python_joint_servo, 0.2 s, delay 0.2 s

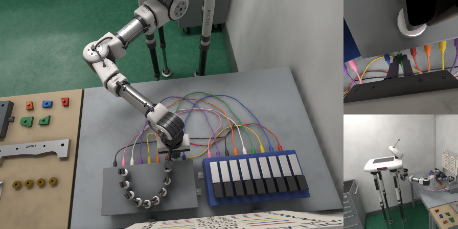R joints 45 89 -90 100 82 -83 46, 791 56 52, 17 3 -98, 18 -98 0, 13. Torso joints 595. Base. Camera 945 106 824, -38 -10 -92, -10 99 -6
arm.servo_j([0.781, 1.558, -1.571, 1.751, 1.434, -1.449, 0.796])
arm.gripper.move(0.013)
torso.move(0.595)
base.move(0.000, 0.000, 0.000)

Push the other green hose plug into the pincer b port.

arm.servo_j([0.750, 1.553, -1.568, 1.688, 1.434, -1.449, 0.763])
arm.gripper.move(0.000)
